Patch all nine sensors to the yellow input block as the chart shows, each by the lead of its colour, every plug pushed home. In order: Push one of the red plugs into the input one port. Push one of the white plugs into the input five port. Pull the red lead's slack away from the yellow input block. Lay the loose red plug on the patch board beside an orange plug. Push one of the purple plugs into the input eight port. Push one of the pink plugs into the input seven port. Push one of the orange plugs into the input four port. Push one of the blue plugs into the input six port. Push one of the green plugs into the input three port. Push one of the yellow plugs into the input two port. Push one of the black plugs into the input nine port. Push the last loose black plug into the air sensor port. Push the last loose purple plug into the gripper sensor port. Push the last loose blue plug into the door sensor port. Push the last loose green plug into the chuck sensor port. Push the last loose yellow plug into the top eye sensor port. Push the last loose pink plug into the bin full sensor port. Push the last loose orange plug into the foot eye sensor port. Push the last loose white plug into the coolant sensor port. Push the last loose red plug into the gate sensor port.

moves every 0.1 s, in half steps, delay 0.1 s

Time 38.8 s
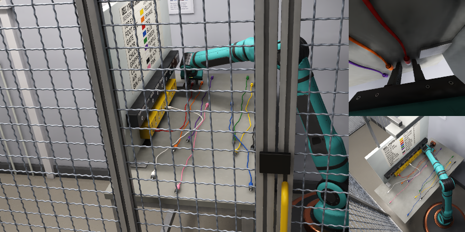C528 R505725763506574567402492517027

R500486498
R503472495500498500500
R517452483500488500500
R531436466502476500500
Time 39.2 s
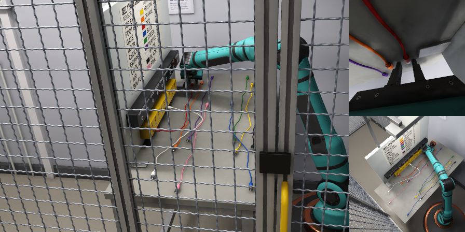C528 R505722762506574567402492517027

R536432446502462500500
R529438428502454500500
R518452415502450500500
R510464406502450500500
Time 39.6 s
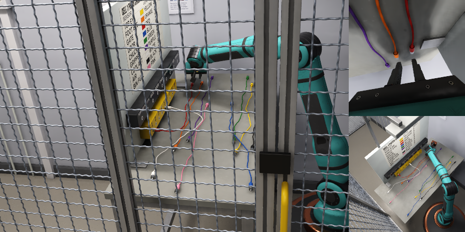C528 R510714756495574567400493500027

R503472400502450500500
R500478399502448498500
R497482397502448498500
R494486398501448498500
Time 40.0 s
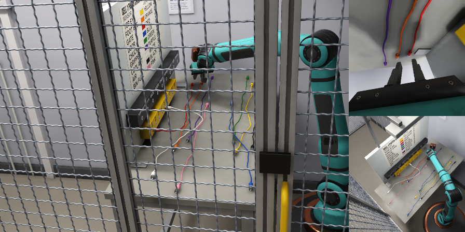C528 R511709739474573564405494469027

R494488402500450500500
R493488404500450500500
R493490408502450501500
R494488409502450501500
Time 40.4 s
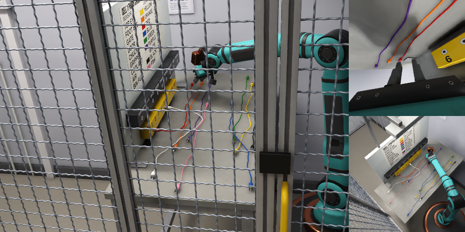C528 R510707723458573555417495444027

R494490411502450501500
R494490411500450500500
R493490412500450500500
R493490412501450501500
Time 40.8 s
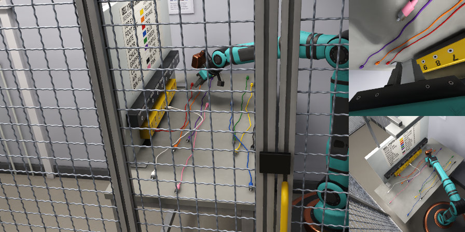C528 R509706709445572542436496423027

R492490412501450502500
R493490411501450502500
R492494410501450502500
R492494411501450502500
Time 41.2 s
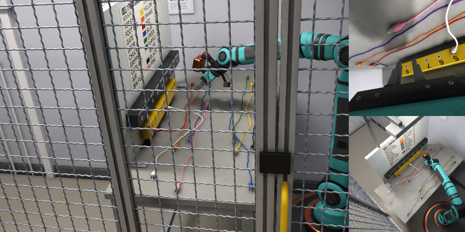C528 R508705697437572529456497410027

R493494410501450502500
R491496410498450501500
R491498411498450501500
R491498412498448500500
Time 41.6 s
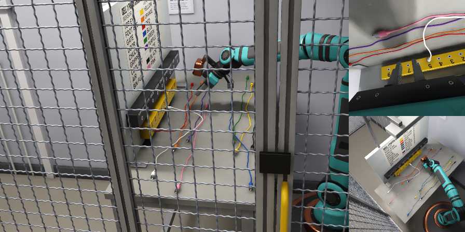C528 R506704681430571509485498401027

R493498410500448502500
R494498410500448502500
R492500410500448502500
R490500411500448502500
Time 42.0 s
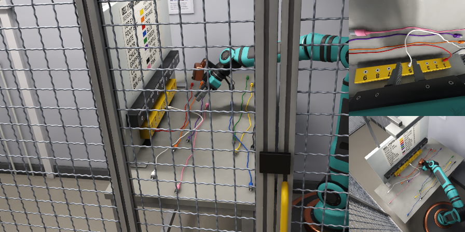C528 R505704667430571490513499401027

R489502409498448502500
R489504409498448501500
R487506408499448502500
R483508405499448502500
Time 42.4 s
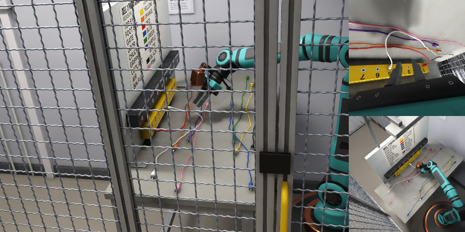C528 R503705653435570471540499408027

R479512404499446502500
R475518403497446501500
R472522405497446501500
R471526407497448500500
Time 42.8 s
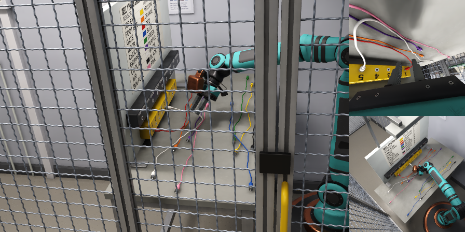C528 R499708637445570454564500424027

R472530412499448501500
R472534419499448501500
R475536432498452501500
R482536447497458500500
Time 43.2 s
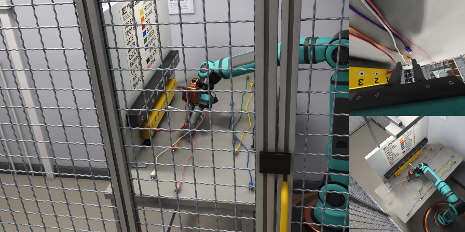C528 R494713624460569440583501445027

R489526467497472499500
hold
hold
hold
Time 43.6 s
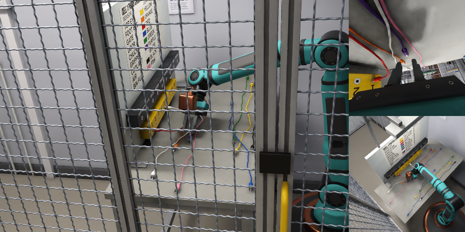C528 R492717618469569434591500458027

hold
hold
R503498501
R503498503
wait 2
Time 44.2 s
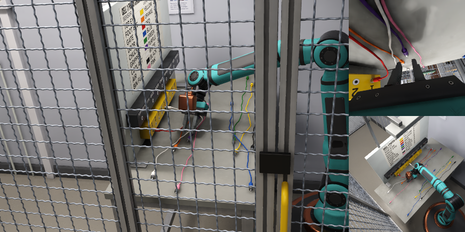C528 R492717618470569434591500458027

hold
hold
R504512498501496502500
R504526500501490502500
R504536500
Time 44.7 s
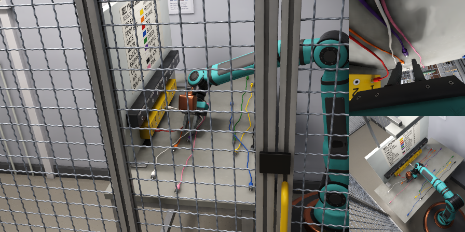C528 R493718619470569434591500459027

R504536500498492501500
R504528498
R504518498
hold
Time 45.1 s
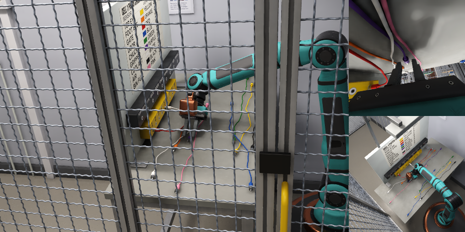C528 R493723619472568432593500463027

hold
R502500499502500499473
hold
hold
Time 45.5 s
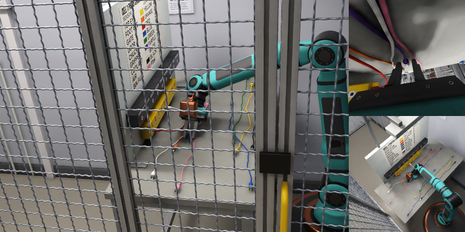C528 R493724619473568432593500463019

hold
R500498500
R500488500
R504476499501502502500
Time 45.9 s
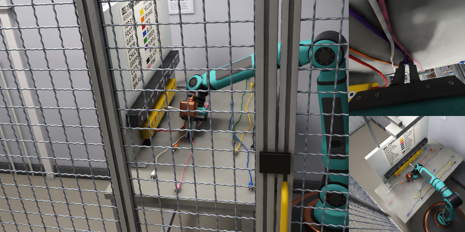C528 R493724619473568432593500463013

R522454500501508502500
R544438502498514501500
R569432506498522501500
R592438510498530501500
